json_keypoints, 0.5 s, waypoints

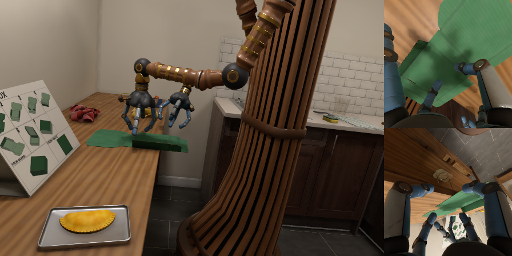R 346 -252 899, 44 43 -79, 22 80 56, 99, tips 0 -60 179, 59 0 179, 0 59 179, -59 0 179. L 545 -90 908, -1 0 -100, 96 -26 -1, 50, tips 0 35 179, 146 0 157, 0 -35 179, -146 0 157. Camera 733 1163 1297, -33 -90 -28, -94 30 13
{"right": {"points": [293.6, -304.2, 993.9, 333.2, -300.2, 865.9, 359.7, -204.8, 932.9], "thumb": [0.0, -59.6, 178.9], "index": [59.3, 0.3, 178.9], "middle": [-0.4, 59.5, 178.6], "ring": [-59.4, 0.4, 179.0]}, "left": {"points": [545.7, -90.9, 1027.7, 578.7, -99.6, 907.4, 511.1, -81.1, 907.9], "thumb": [0.0, 34.8, 178.8], "index": [146.1, 0.0, 157.4], "middle": [0.1, -34.9, 179.1], "ring": [-146.3, -0.1, 157.1]}}

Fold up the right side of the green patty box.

{"right": {"points": [293.6, -303.9, 994.0, 333.2, -299.9, 865.9, 359.6, -204.4, 933.0], "thumb": [0.0, -60.3, 179.3], "index": [59.0, 0.5, 178.8], "middle": [-0.5, 59.2, 178.6], "ring": [-59.0, 0.6, 178.8]}, "left": {"points": [543.9, -90.1, 993.7, 577.7, -99.9, 873.8, 510.4, -80.9, 873.7], "thumb": [0.0, 34.4, 179.0], "index": [145.9, 0.0, 157.6], "middle": [0.1, -34.7, 179.3], "ring": [-146.2, -0.1, 156.8]}}
